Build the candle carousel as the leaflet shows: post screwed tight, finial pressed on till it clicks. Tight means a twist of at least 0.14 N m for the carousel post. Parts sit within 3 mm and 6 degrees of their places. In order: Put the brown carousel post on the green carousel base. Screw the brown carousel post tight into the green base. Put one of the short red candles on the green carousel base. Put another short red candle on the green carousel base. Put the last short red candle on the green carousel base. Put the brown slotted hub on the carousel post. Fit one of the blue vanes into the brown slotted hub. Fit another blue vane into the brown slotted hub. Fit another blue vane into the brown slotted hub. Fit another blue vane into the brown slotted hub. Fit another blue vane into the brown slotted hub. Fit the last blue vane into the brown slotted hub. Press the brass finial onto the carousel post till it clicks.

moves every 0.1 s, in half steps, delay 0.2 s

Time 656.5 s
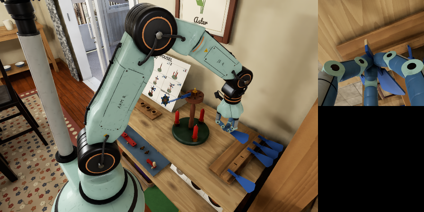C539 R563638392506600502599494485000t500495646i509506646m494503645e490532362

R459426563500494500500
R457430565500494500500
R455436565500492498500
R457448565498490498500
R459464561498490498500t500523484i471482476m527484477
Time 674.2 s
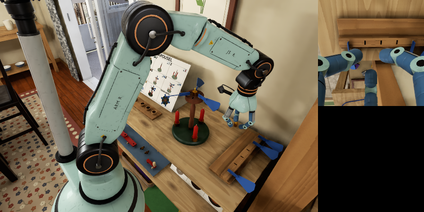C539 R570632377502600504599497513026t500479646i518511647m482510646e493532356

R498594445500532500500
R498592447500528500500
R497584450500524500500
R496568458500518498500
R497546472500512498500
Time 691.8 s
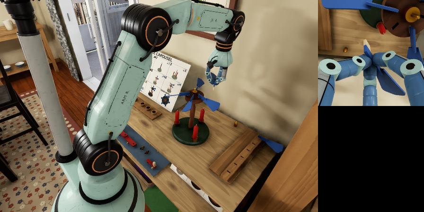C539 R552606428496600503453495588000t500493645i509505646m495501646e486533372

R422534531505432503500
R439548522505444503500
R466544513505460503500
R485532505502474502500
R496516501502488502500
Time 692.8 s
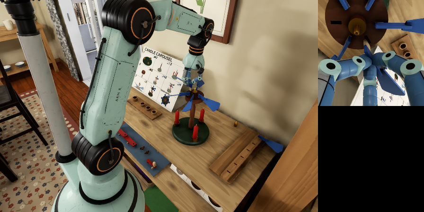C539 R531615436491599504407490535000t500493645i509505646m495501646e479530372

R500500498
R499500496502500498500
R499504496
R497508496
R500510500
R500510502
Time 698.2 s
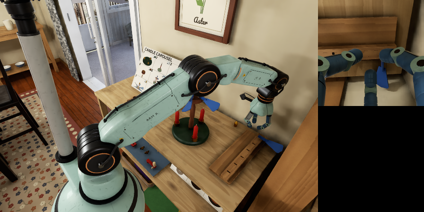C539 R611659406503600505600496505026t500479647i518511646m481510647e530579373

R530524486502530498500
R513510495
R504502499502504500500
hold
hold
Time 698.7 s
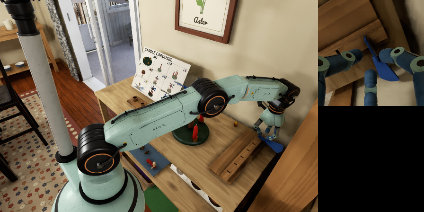C539 R620666402506600505596496473026t500479647i518511646m481510647e535590371

R500508502500498498500
R500516502500496498500
R500526502
R500534502500498500500
R500530500
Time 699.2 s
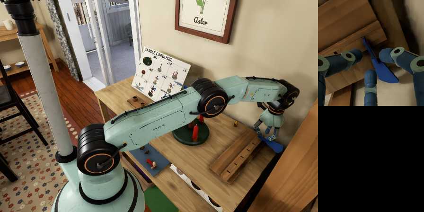C539 R620668402506600505596495474026t500479647i518511646m481510647e535591372

R500520500
hold
hold
Rt500505500i496498500m505498500
hold
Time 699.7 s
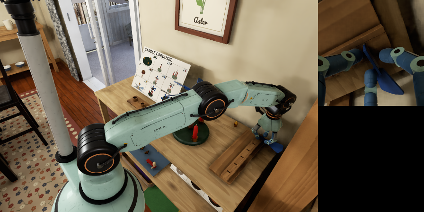C539 R620674402506600505597495474026t500479647i518511646m481510647e536593372

Rt500505500i496498500m505498500
R500502500t500505500i496497500m506497500
Rt500505500i496497500
Rt500505500i496497500m505497500
Rt500505500i495498500m506497499
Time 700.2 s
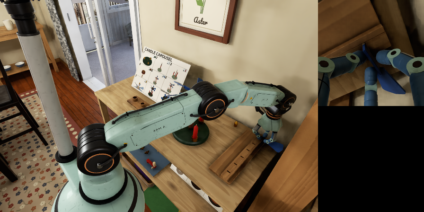C539 R620674402506600505597495474013t500486647i513508647m487507647e536593372

Rt500505500i495498500m506497499
Rt500500499i499500500m506497500
Rt500505498i492496496m506497497
Rt500515492i479488486m518491487
Rt500524484i469482474m528486475
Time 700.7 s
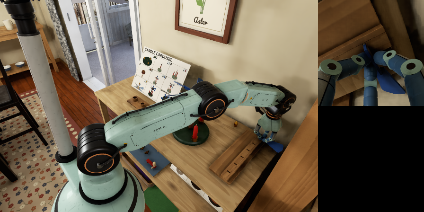C539 R620674402506600506597495474004t500490647i511506648m492503648e536593372

Rt500525482i467480470m531484471
Rm530484472
Rt500519488i473484479m525487480
Rt500517490i476485482m522489483
hold
R500498500
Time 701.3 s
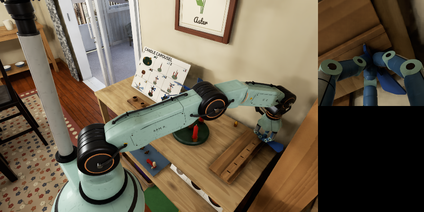C539 R620674402506600505597495474000t500494645i509505647m494502646e536593372

R500490500
R502482500
R502474498
R500470500500498500500
R489462504498492500500
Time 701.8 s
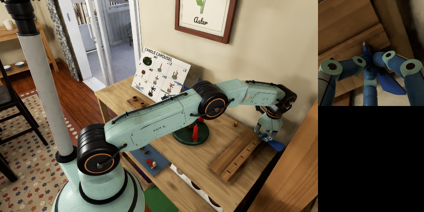C539 R620672402506600505597495474000t500493646i509505647m494502646e535592372

R472458511498488500500
R451448521500482498500
R432440529500478498500
R423434533498478498500t500519488i474485480m524488481
R423436535498478500500t500521486i471483477m526486478
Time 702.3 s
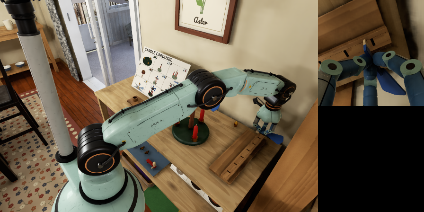C539 R613660405507600506599494485000t500493646i509505647m494502646e527572373

R423436533498476500500t500523484i469481473m529485474
R421436533498476500500t500524483i468481471m530484472
R418434532498476498500
R420434531498474498500
R422434529498472500500
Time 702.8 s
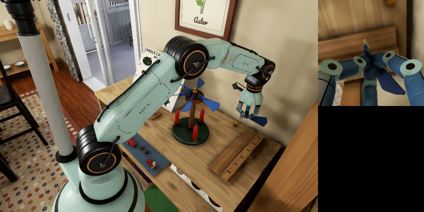C539 R591642414508600506599492507000t500494645i509505647m494502646e510550374

R422436527498472500500
R419436525498470498500
R417438524498468498500
R415444522496466499500
R415452522496466499500
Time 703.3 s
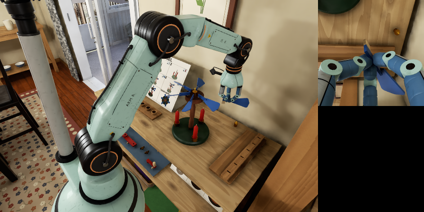C539 R569624421509599506593489534000t500494645i509506646m494502646e492536372

R424468518498466500500
R438482516498470500500
R463496509498480500500
R483502505498488500500t500519488i474484479m525487480
R494504501500494500500t500517490i476485482m522489483
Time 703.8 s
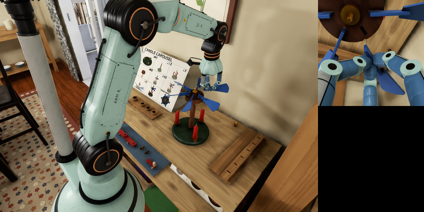C539 R549615426509599506579489561000t500494645i509506646m494502646e479529368

R500502500
hold
hold
hold
hold
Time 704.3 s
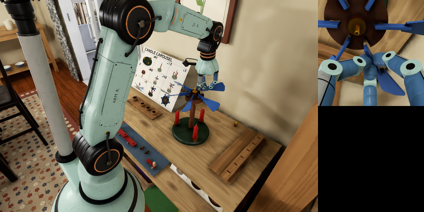C539 R548616426509599507576489564000t500493646i509506647m494502646e479529367

R498502502501502504500
R498504502501504504500
R500506500
R500508500
R500510500
R500510500
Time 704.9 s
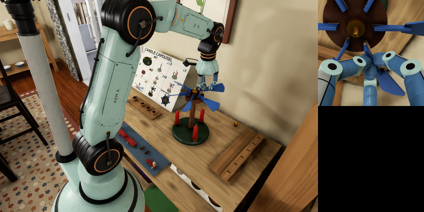C539 R548617426507600507578490562000t500493646i509506647m494502646e480529368

R500510500
R500512500
R500512500
R500512500
R500510500
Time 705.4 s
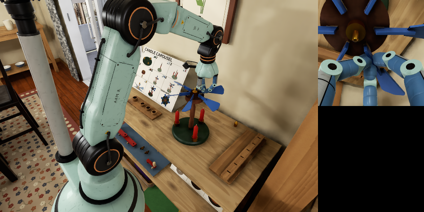C539 R548620426507600507578490562000t500493646i509505647m494502646e480530369

R500508500
hold
R500500500t500520487i473483478m525487479
Rt500521486i472483477m526486478
hold
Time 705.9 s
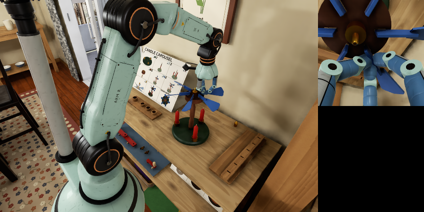C539 R548621426507600507578490562000t500494646i509506647m494502646e481530369

hold
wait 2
Rt500515491i479487485m520490485
Rt500505498i493496497m506497497
R500500500t500499500i501501500m499501500
Rt500497500i503501500m497501500
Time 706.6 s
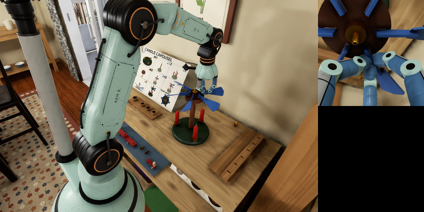C539 R548621426507600507578490562000t500493646i509506647m494502646e481530369

Rt500495499i504502499m495503499
Rt500494500i504502499m495504500
Rt500495501m495504501
Ri501500500
Rt500498500
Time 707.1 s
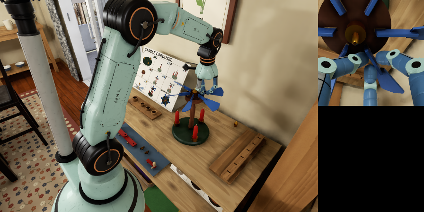C539 R548621426507600507578490562013t500486646i514509646m488506646e481530369

Rt500499500
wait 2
R500488500
R502474502t500493500i505503500m495504500
R517458503500504502500t500491500i507504500m492505500
R540450505498508502500
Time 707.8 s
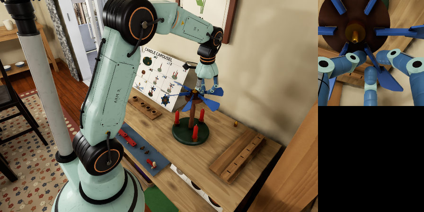C539 R548618427507600507578490562018t500483646i515509646m485508647e480529368

R569460509498508502500i504502500
R592478513498506502500
R604494513498504500500
R606506511498506500500
R600526512498508500500
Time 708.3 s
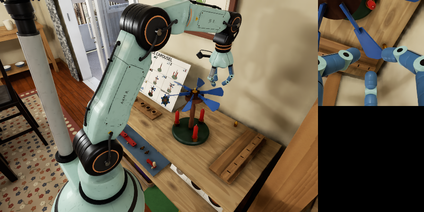C539 R567610429506600505581493558033t500475646i522512646m478512647e493538375

R594546511500510500500
R577568510500512500500
R561584511500510500500
R545598510498508500500
R532602510
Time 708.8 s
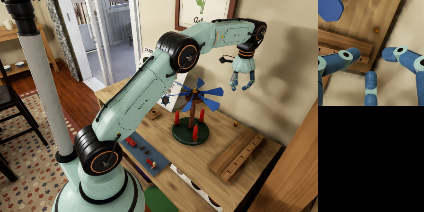C539 R589623432504600503586495550033t500475646i522512646m478512647e513560383

R522602510500498500500
R518604507500494500500
R517604505500488500500
R517602505500484498500
R517594503498478498500
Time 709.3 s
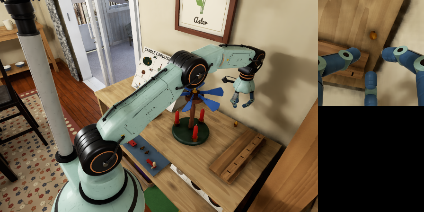C539 R596652434503600502585497553033t500475646i522512646m478512647e521575387

R516582501498476498500
R512560500500482500500
R508536500500488500500
hold
R500504500
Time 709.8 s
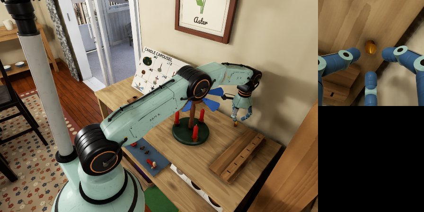C539 R599671435502600501575497567033t500475646i522512646m478512647e526588389

R500500500
hold
R500502500
R500508500
R498518500
R498534500
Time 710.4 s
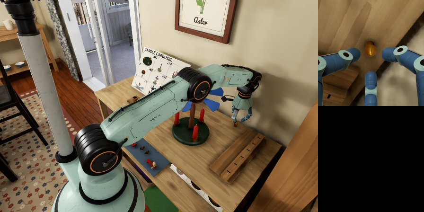C539 R600672435503600501574497567033t500475646i522512646m478512647e526589389

R500542500
R500538500
R500526500
hold
hold
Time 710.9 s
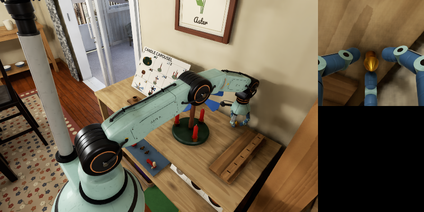C539 R599681435503600501574497567033t500475646i522512646m478512647e527593390

R500500500t500504500i496498500m505498500
hold
Rt500504500i496498500m505497500
Rt500504500i496498500m505497500
Rt500504500i496498500m504497500
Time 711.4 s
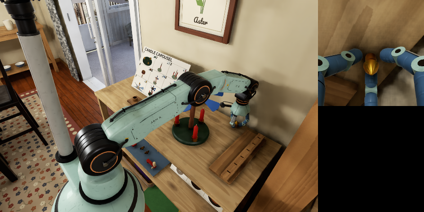C539 R599681435503600501574497567025t500479646i518511646m483510647e527593390

Rt500504500i496497500m505497500
Rt500504500i496497500m505497500
Rt500504500i496497500m505497500
Rt500501500i498499499m502499499
Rt500510495i486492492m514492491
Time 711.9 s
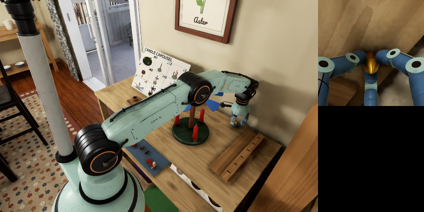C539 R599681435503600501574497567014t500485647i514508647m488507648e527593390

Rt500520488i475486481m526485480
Rt500526483i469482474m532482472
Rm531482474
Rt500524485i471483476m530483475
Rt500523485
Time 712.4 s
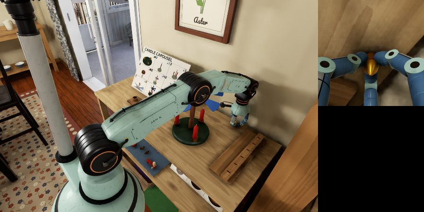C539 R599681435503600501574497567009t500487645i512506645m490506645e527593390

hold
hold
R500486500
R500472500502504500500
R498454498502514500500
R495440495500526500500
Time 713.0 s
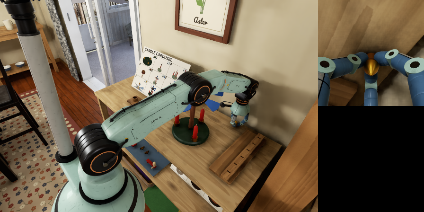C539 R599679435503600502574497567009t500487645i512506645m490506645e526591390

R494424491500534500500
R489414486500536502500
R484404479502536502500
R477398474502534502500
R471398467500528502500
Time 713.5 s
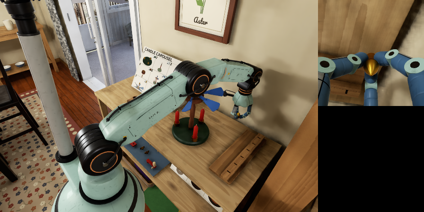C539 R598660432503600502590496544009t500487645i512506645m490506645e522575386

R467402464498520502500
R462404460498514500500
R458404459
R448408463500498502500
R439412469500490502500
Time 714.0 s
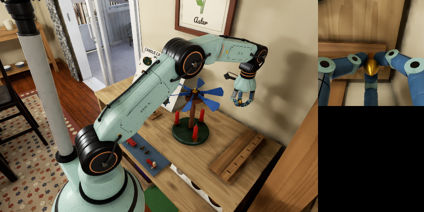C539 R589633423504600502597496525009t500487645i512506645m490506645e511553378

R428422483498480500500
R417434501496472501500
R406450520496470501500
R400468529498474502500
R396482534498478502500
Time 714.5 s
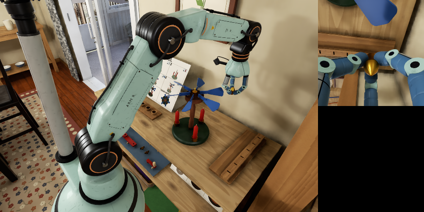C539 R570612418504600502592496539009t500487645i512506645m490506645e492536371

R396490532498482502500
R399498525498484502500
R410504517500486500500
R439508510500488500500
R468510504500490502500
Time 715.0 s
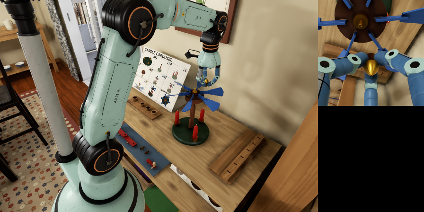C539 R542609425504600501583496555009t500487645i512506645m490506645e476527366

R488508502
R498502500500496502500
hold
hold
hold
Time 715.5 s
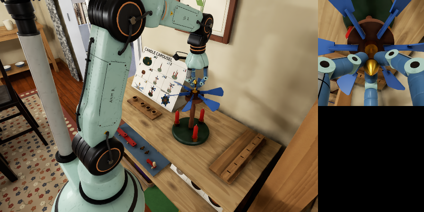C539 R536610426503600501579496561009t500487645i512506645m490506645e474526365

R502502500
R502506502
R502510502500500498500
R502510500
R500508500
R500508500
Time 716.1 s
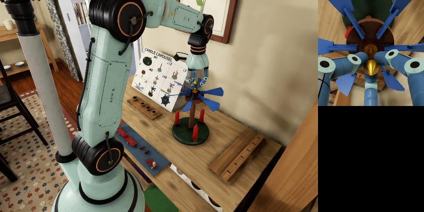C539 R536612426504600501579496561009t500487645i512506645m490506645e474527366

R500510500
R500510500
R500510500
R500508500
R498508500
